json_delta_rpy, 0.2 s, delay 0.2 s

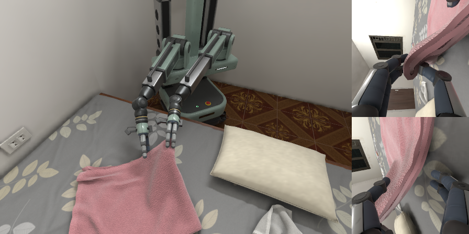R 621 -566 67, 83 -19 -53, -52 12 -85, 84, tips 0 -51 146, 12 50 147, -12 50 147. L 686 -466 174, 88 -47 -7, -6 4 -100, 6, tips 0 14 146, 12 -9 148, -12 -7 148. Camera 1068 -612 775, -63 28 -73, 39 92 1

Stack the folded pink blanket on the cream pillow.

{"right": {"position": {"x": 18.5, "y": -4.3, "z": 0.0}}, "left": {"grip": 0.00}}
